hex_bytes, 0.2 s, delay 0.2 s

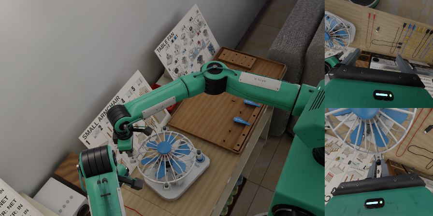R -236 1094 709, 0 100 -1, 3 -1 -100, 13. L -223 893 420, 0 100 0, -48 0 -88, 110. Base. Camera 1322, -8 76 64, 99 10 0

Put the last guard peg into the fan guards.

8047F7801800800800FF4800800800800800800000800800800
